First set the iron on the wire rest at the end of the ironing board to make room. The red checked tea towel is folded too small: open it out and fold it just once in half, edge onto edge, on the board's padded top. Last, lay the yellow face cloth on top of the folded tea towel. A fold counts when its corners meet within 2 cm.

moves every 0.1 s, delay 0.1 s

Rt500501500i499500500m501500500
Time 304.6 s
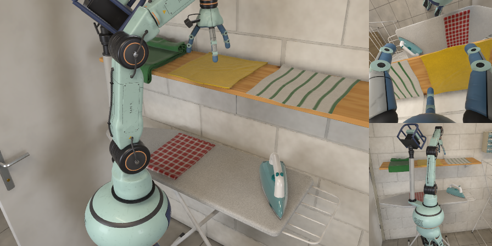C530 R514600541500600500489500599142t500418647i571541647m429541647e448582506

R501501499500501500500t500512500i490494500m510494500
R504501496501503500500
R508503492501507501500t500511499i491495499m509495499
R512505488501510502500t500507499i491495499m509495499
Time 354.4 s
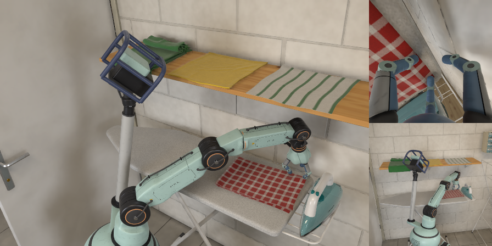C530 R606743543516597520598486487056t500464647i531518646m468518646e511691515

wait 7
Rm496497501
hold
hold
hold
hold
hold
Rm496496500
hold
hold
Rt500501499
hold
Rm496497501
Rt500501500
R500505500
R500505499
Rm496498501
R500506499
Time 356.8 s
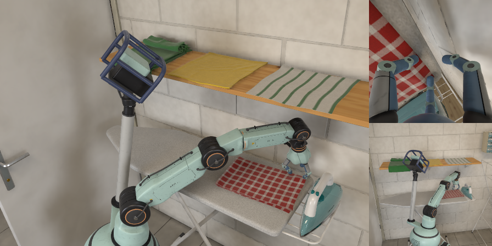C530 R606743542517597520598486487056t500464646i531518646m469518646e511691515

R499506499
Rt500501501
R500506499t500500501
hold
R500507498t500499501
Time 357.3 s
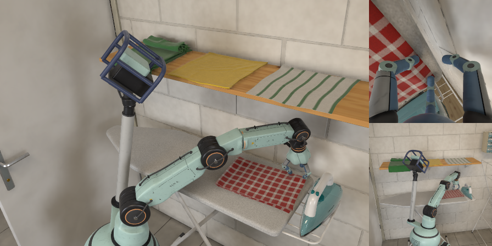C530 R606743542517597520598486486055t500465646i531518646m469519646e510690515

Rt500498501
R500507498
Rm494496501
R500507498t500497500
R500508498t500496500
R500508497t500496501
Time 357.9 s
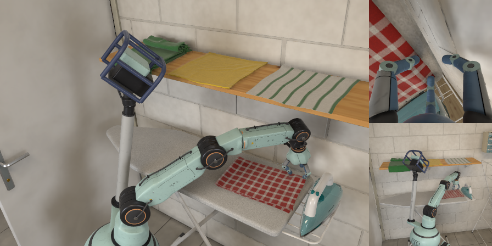C530 R605743542517596520598486486055t500466646i531518646m470519646e510690515

Rt500496501m493496501
Rt500495501
Rm492496501
hold
Rt500495502m491496502
Rt500494502
Rm490496502
R500507499
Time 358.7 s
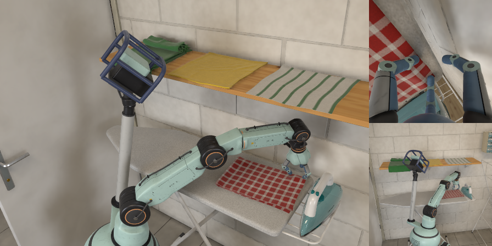C530 R605743542517596520598486486055t500465646i531518646m470518647e510689514

R500504500
R501503501m490497501
Rt500495501m490498501
R500504500
hold
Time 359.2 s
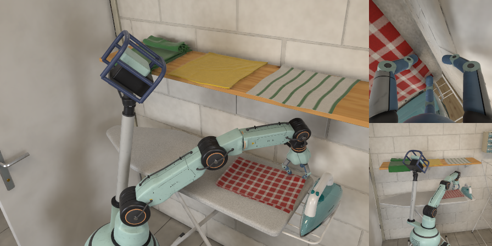C530 R606743542517597520598486487057t500462647i531518646m468516647e510690515

Rm492500501
R500505499t500498500m493501501
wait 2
R500505499t500498501m493501501
Rt500499501m493502501
R500505499
Rm494502501
R500506498m494502501
hold
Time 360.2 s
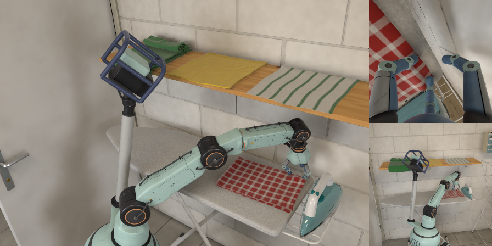C530 R605743542516597520598486486057t500463647i531518646m468517647e510690515

Rt500498500m494502501
hold
R500506498
R500506498
hold
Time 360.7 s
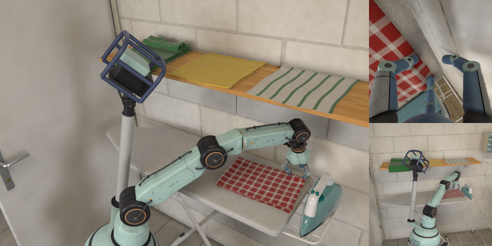C530 R605743541516597520598486486056t500464647i531518646m469518646e510689514

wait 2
R501505499
R501502499t500491500i506503500m487504501
R501499500t500486500i508505500m484506501
R501495501t500486500m483507501
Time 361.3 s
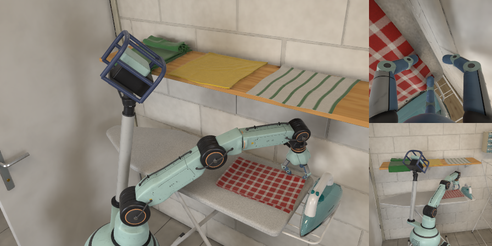C530 R605743541516597520598486486062t500460646i533519646m466519647e510689514

R501493504t500492500m487507500
R501492505t500501500m496503499
R502494504t500504500m506499499
R501497503t500505500m509497500
